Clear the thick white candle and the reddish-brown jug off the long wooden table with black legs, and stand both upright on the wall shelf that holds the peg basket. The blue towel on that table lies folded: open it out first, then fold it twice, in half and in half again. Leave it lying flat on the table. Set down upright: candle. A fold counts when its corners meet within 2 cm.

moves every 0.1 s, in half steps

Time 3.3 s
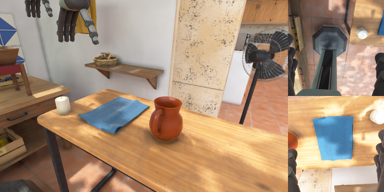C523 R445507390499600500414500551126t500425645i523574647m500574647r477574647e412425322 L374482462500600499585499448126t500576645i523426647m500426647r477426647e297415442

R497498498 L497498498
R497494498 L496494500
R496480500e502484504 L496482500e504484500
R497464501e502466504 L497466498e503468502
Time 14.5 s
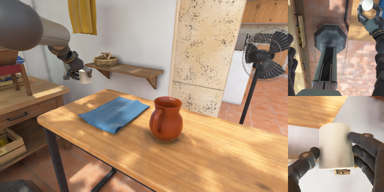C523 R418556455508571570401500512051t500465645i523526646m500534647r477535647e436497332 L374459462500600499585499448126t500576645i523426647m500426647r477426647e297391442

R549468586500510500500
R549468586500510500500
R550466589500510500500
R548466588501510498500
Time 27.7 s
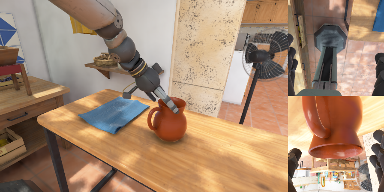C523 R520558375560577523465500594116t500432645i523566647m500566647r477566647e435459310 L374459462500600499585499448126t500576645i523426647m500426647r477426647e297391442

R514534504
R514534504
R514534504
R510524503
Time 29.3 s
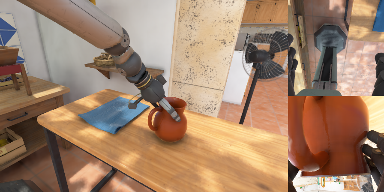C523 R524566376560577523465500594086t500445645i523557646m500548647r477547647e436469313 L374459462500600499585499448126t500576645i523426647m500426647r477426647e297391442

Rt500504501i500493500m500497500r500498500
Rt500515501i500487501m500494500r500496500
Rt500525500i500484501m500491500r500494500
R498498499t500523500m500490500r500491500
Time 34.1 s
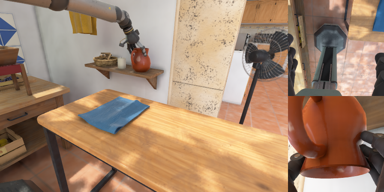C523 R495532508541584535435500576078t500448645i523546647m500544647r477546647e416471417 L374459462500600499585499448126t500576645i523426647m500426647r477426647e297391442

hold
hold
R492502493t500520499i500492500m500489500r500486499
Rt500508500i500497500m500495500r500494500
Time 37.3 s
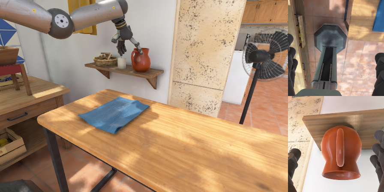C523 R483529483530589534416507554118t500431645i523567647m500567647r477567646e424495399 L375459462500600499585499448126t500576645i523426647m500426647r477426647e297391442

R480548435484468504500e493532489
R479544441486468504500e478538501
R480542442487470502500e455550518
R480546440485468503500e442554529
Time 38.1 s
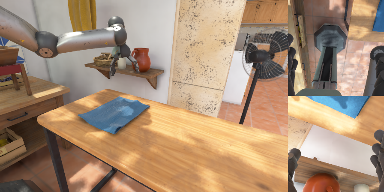C523 R476551455512596524401510507118t500431645i523567647m500567647r477567646e406514404 L374459462500600499585499448126t500576645i523426647m500426647r477426647e297391442

R482548432483468502500e473538487
R480550431483468502500e477538480
R479550432485466503500e480538475
R481550433485466503500e482538467
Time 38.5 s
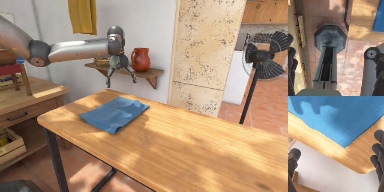C523 R473561442506598516402508485118t500431645i523567647m500567647r477567646e400522401 L374459462500600499585499448126t500576645i523426647m500426647r477426647e297391442

R481552433485466503500e484540463
R483548434485468503500e485540459
R482550432485468503500e485538454
R481550433486466501500e490532457
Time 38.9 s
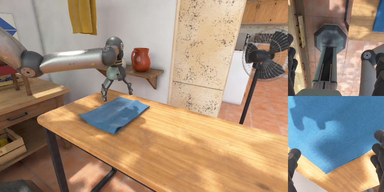C523 R469575425500600504410502457118t500431645i523567647m500567647r477567646e395530393 L374459462500600499585499448126t500576645i523426647m500426647r477426647e297391442

R485542443487470502500e494522466
R492520470e500510484
Re503502495
hold
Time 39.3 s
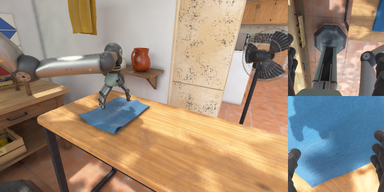C523 R468579420500600500414500449118t500431645i523567647m500567647r477567646e394534389 L374459462500600499585499448126t500576645i523426647m500426647r477426647e298392442

hold
hold
R498520499
R500540500
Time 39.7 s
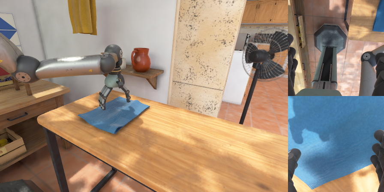C523 R468581420500600500414500449118t500431645i523567647m500567647r477567646e394534388 L374459462500600499585499448126t500576645i523426647m500426647r477426647e298392442

R500542500
R500530500
R498524499
R497518498501502498500
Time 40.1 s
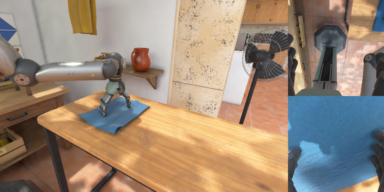C523 R469589420500600500414500449119t500431645i523567647m500567647r477567646e397535382 L374459462500600499585499448126t500576645i523426647m500426647r477426647e298392442

R501510487501516498500
R506504473500530500500
R510506467500536500500
R510506467500538500500i500501500
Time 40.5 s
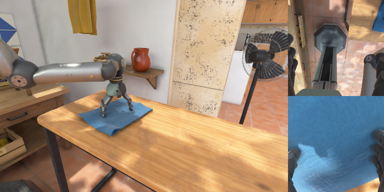C523 R470589417500600500407500464119t500431645i523566647m500568647r477569646e397536379 L374459462500600499585499448126t500576645i523426647m500426647r477426647e298392442

R509504464500540500500m500499500r500498501
R508504466500538500500r500497501
R508504466498538499500t500501501
R508504466498538499500r500496502
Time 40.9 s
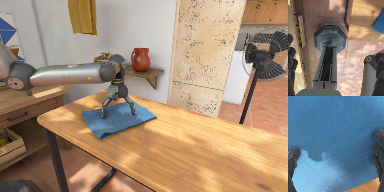C523 R473589409500600500400500495120t500430645i523567647m500568646r477569646e397538377 L374459462500600499585499448126t500576645i523426647m500426647r477426647e298392442

R509504464500540500500t500502501m500498501
R511506465500540500500r500495502
R510506467498538499500m500497501
R508506466498540499500
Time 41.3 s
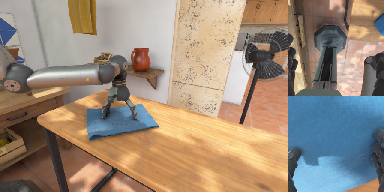C523 R476589404500600500402500519120t500431645i523568646m500568646r477569647e397539374 L374459462500600499585499448126t500576645i523426647m500426647r477426647e298392442

R509506464500540500500r500494501
R509506464500540500500m500496501
R510506467497538501500r500494501
R508506466497540501500i500498500
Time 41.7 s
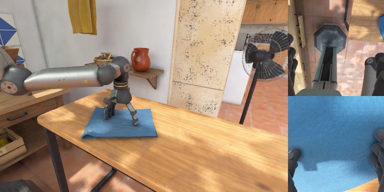C523 R479589396500600500413500549118t500432645i523568646m500567646r477567647e397539371 L374459462500600499585499448126t500576645i523426647m500426647r477426647e298392442

R508506466500540500500t500501500
R508506466500540500500i500498501
R508506466500540500500i500498501m500497501
R510506467500540500500
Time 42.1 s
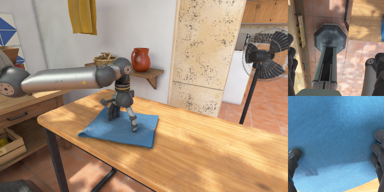C523 R481589390500600501428500569117t500433645i523568646m500567647r477567647e397540368 L374459462500600499585499448126t500576645i523426647m500426647r477426647e298392442

R510506467497538501500
R508506466497538501500t500499500
R509506461500536500500i500497501
R512506456500530500500t500498500
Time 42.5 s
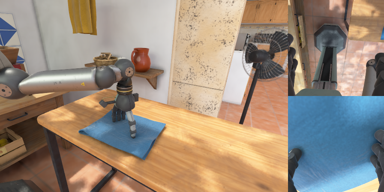C523 R484589384500600501448500586116t500433645i523568646m500567647r477567647e398540365 L374459462500600499585499448126t500576645i523426647m500426647r477426647e298392442

R518506441499520502500
R521506436
R515506453
Rt500498499r500497501
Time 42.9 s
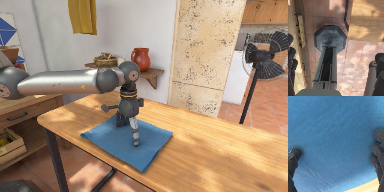C523 R489589373500600500456499590117t500432645i523567647m500566647r477566647e401539361 L374459462500600499585499448126t500576645i523426647m500426647r477426647e298392442

R496506495
Rm500498500
R495502497t500501500i500497500r500496501
R499476495t500505500i500495500m500495500r500494500
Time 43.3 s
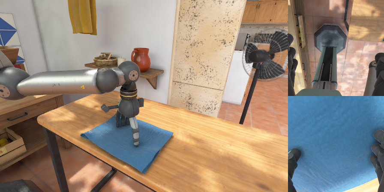C523 R488589373500600500456499590116t500432645i523566647m500566647r477566647e401539361 L374459462500600499585499448126t500576645i523426647m500426647r477426647e298392442

R504450493498498499500t500509500i500492500m500492500r500491500
R512452491499492497500t500511500i500490500m500490500r500490500
R514472487500484500500t500510500i500489500m500489500r500490500
R519486483502482501500t500507500i500489500m500489500r500489500
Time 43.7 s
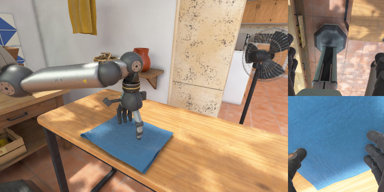C523 R492581370500600500449500586094t500442645i523555647m500554647r477554647e404537362 L374459462500600499585499448126t500576645i523426647m500426647r477426647e298392442

R524492482502482501500t500506500i500488500m500488500r500489500
R527496481500482500500t500506500i500488500m500488500r500489500
R524496482500482500500t500507500i500489500m500490500r500490500
R524494482500482500500t500509500i500495500m500495500r500495500
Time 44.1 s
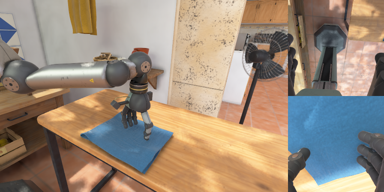C523 R498581366499600500438499578076t500448645i523542647m500542647r477542647e410533360 L374459462500600499585499448126t500576645i523426647m500426647r477426647e297392442

R524492482500482500500t500509500i500496500m500496500r500496500
R524494482500482500500t500510500m500498500
R524494482503482499500t500505500i500495500m500495500r500495500
R524494482503482499500t500498500i500499500m500499500r500499500
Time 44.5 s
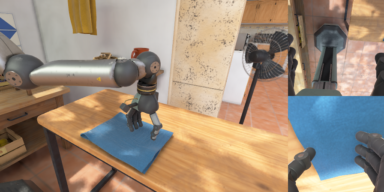C523 R504580363499600501428498569064t500457645i523538647m500538647r477538647e417528357 L374459462500600499585499448126t500576645i523426647m500426647r477426647e297392442

R523494481500482500500t500499500
R524494482500482500500t500501500
R525494480500482500500t500504500
R524494482501482498500
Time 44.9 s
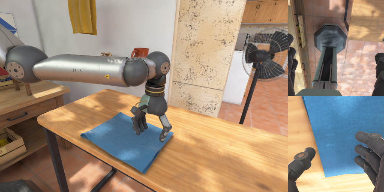C523 R510580359498600501419498559064t500457645i523538647m500538647r477538647e423522353 L374459462500600499585499448126t500576645i523426647m500426647r477426647e297392442

R522494483501484498500
R511494488500490500500
hold
R497498501
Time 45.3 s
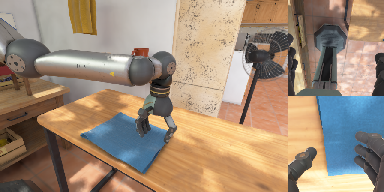C523 R513579357498600501416498553062t500459645i523539647m500538647r477538647e427517350 L374459462500600499585499448126t500576645i523426647m500426647r477426647e297392442

hold
hold
R491518499500502500500
R488538497500506500500
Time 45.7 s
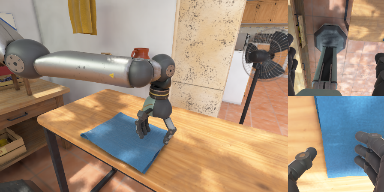C523 R512582357498600501416498555062t500459645i523539647m500538647r477538647e427517350 L374459462500600499585499448126t500576645i523426647m500426647r477426647e297392442

R489538498
R494526499
R496518500
R496514500
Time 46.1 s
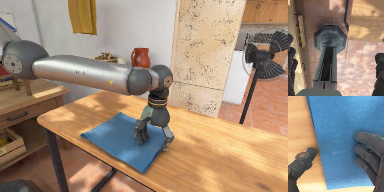C523 R511589357498600501417498556062t500459645i523539647m500538647r477538647e426518348 L374459462500600499585499448126t500576645i523426647m500426647r477426647e297392442

R496506500
R496502500
hold
Rm500501500
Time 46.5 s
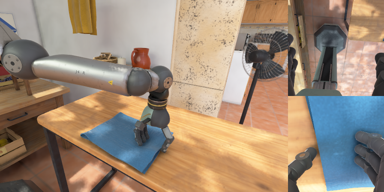C523 R512589357498600501417498556062t500459645i523539647m500539647r477539647e426518348 L374459462500600499585499448126t500576645i523426647m500426647r477426647e297392442

Rt500502500i500498500m500498500r500498500
Rt500505500i500495500m500495500r500495500
hold
Rt500505500i500495500m500495500r500495500
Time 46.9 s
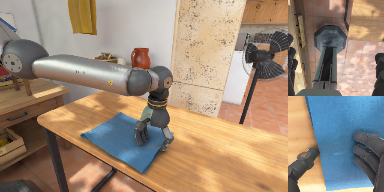C523 R511589357498600501417498556056t500462645i523536647m500536647r477537647e426518348 L374459462500600499585499448126t500576645i523426647m500426647r477426647e297392442

Rt500505500i500495500m500495500r500495500
Rt500505500i500495500m500495500r500495500
Rt500505500i500495500m500495500r500495500
Rt500505500i500495500m500495500r500495500
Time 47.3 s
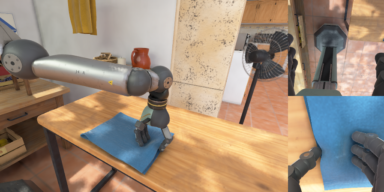C523 R511589357498600501417498556048t500467645i523533647m500532647r477533647e426518348 L374459462500600499585499448126t500576645i523426647m500426647r477426647e297392442

Rt500506500i500495500m500495500r500495500
Rt500506500i500495500m500495500r500495500
Rt500506500i500495500m500495500r500495500
Rt500506500i500495500m500495500r500495500
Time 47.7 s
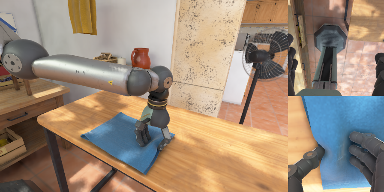C523 R511589357498600501417498556038t500473645i523530647m500529647r477530647e426518348 L374459462500600499585499448126t500576645i523426647m500426647r477426647e298392442

Rt500506500i500494500m500495500r500495500
Rt500506500m500494500r500495500
Rt500506500i500494500r500495500
Rt500506500i500494500m500494500r500495500
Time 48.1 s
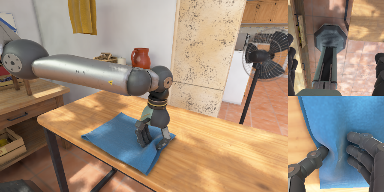C523 R511589357498600501417498556029t500478645i523526647m500525647r477526647e426518348 L374459462500600499585499448126t500576645i523426647m500426647r477426647e298392442

Rt500506500i500494500m500494500r500495500
Rt500506500i500494500m500494500r500495500
Rt500506500i500494500m500494500r500495500
Rt500506500i500494500m500494500r500495500
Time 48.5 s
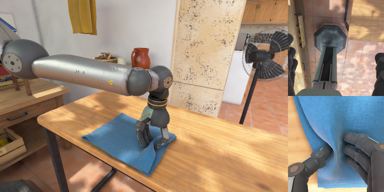C523 R511589357498600501417498556017t500485645i523520647m500519647r477521647e426518348 L374459462500600499585499448126t500576645i523426647m500426647r477426647e298392442

Rt500506500i500493500m500494500r500495500
Rt500506500i500493500m500493500r500495500
Rt500506499i500493499m500493499r500495500
Rt500506499i500493499m500493499r500495500
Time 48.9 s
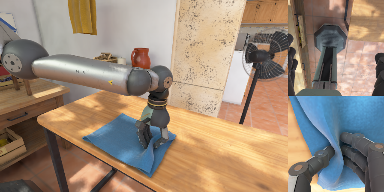C523 R511589357498600501417498556007t500490645i523515647m500514647r477517647e426518348 L374459462500600499585499448126t500576645i523426647m500426647r477426647e298392442

Rt500506499i500493499m500493499r500495500
Rt500506499m500493499r500494499
Rt500502499i500494500m500498499r500494500
Ri500494500r500494500
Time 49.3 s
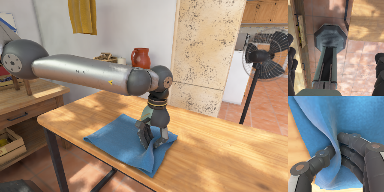C523 R511589357498600501417498556005t500491646i523510647m500513648r477513647e426518348 L374459462500600499585499448126t500576645i523426647m500426647r477426647e298392442

Ri500494500
Ri500492499r500493499
Rt500502499i500492499r500493499
Ri500492498r500493499
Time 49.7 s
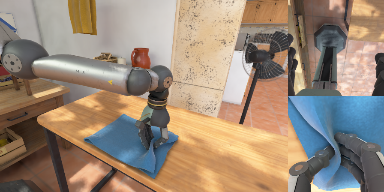C523 R511589357498600501417498556006t500490646i523506648m500513647r477509648e426518348 L374459462500600499585499448126t500576645i523426647m500426647r477426647e298392442

Ri500497498r500493499
Rt500506498i500495498m500497499r500496498
Rt500514493i500491496m500492497r500492496
Rt500522488i500486494m500488495r500489494
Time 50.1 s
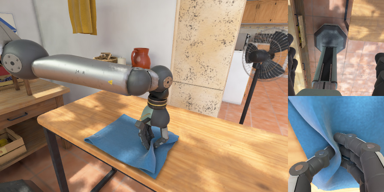C523 R511589357498600501417498556005t500491645i523505647m500513647r477507647e426518348 L374459462500600499585499448126t500576645i523426647m500426647r477426647e298392442

R495498501t500523487i500485493m500487495r500488494
R485476510i500487494
R474452517
R467438520501500498500
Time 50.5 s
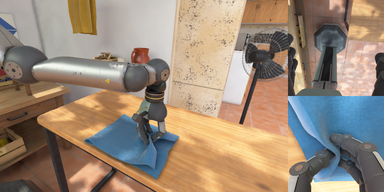C523 R509584359498600501417498556005t500491645i523499645m500513647r477505645e424521351 L375459462500600499585499448126t500576645i523426647m500426647r477426647e297392442

R468440519
R480460511
hold
R498498499
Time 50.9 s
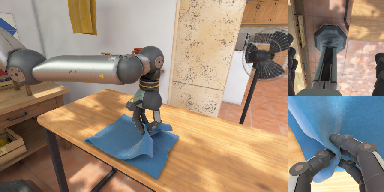C523 R505576361499600501417498556005t500491645i523499645m500514647r477505645e420525356 L374459462500600499585499448126t500576645i523426647m500426647r477426647e297392442

hold
hold
hold
hold
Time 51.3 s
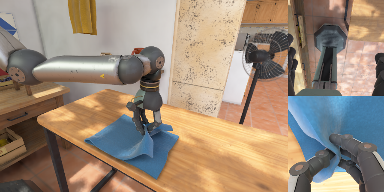C523 R505576361498600501417498556005t500491645i523499645m500514647r477505645e420524356 L374459462500600499585499448126t500576645i523426647m500426647r477426647e297392442

hold
hold
hold
hold
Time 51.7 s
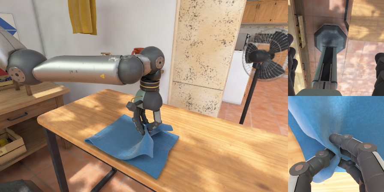C523 R505576361498600501417498556005t500491645i523499645m500514647r477505645e420524356 L374459462500600499585499448126t500576645i523426647m500426647r477426647e297392442

hold
R496498500 L496494500
Re501486491 L496486500e505488499
Re501474487 L497476498e504476500
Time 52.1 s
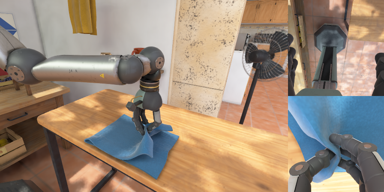C523 R505576361498600501417498556005t500491645i523499645m500514647r477505645e420524356 L374457462500600499585499448126t500576645i523426647m500426647r477426647e297390442

Re500466484 L497470498e506470501
Re502468485 L494468499e507472500
Re503466488 L496468500e507472500
Re502470489 L496472500e505476499
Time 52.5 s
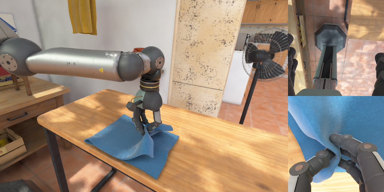C523 R505576361498600501417498556005t500491645i523499645m500514647r477505645e420517353 L374450462500600499585499448126t500576645i523426647m500426647r477426647e297383442

L497480498e505482499
L497490498
hold
hold
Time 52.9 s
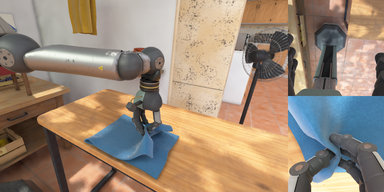C523 R505577361498600501417498556005t500491645i523499645m500514647r477505645e420515352 L374448462500600499585499448126t500576645i523426647m500426647r477426647e297381442

L496498500
hold
hold
Re510488494
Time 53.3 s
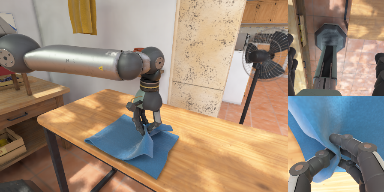C523 R505577361498600501417498556005t500491645i523499645m500514647r477505645e420515352 L374448462500600499585499448126t500576645i523426647m500426647r477426647e297381442

Re520480489
R498494499e526472483
Re527468481
Re529464478
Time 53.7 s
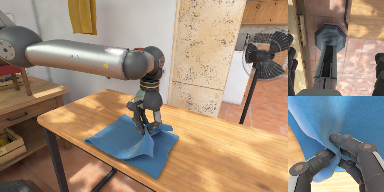C523 R505576362499600501417498556005t500491645i523499645m500514647r477505645e424510349 L375448462500600499585499448126t500576645i523426647m500426647r477426647e297381442

R495496497e529464478
Re528462479
Re528460479
Re526458483
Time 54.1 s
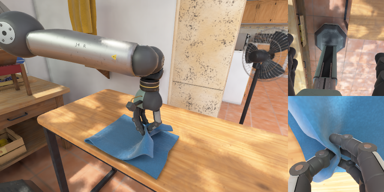C523 R505577361499600501417498556005t500491645i523499645m500514647r477505645e429503345 L374448462500600499585499448126t500576645i523426647m500426647r477426647e297381442

Re524460486
R497496498e524460491
Re522464494
Re518466497
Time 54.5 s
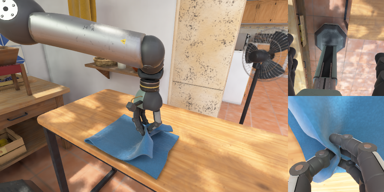C523 R505577361498600501417498555005t500491645i523499645m500514647r477505645e434495342 L374448462500600499585499448126t500576645i523426647m500426647r477426647e297381442

R497496498500502500500e518466501
Re516470505
Re515472506
R494494499e513474505
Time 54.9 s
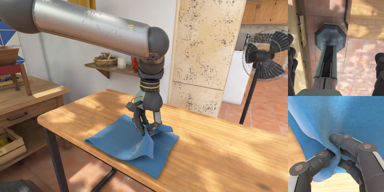C523 R505577361498600501417498556005t500491645i523499645m500514647r477505645e437489342 L374448462500600499585499448126t500576645i523426647m500426647r477426647e297381442

Re512476507
hold
R497496498e510480510
Re510476510
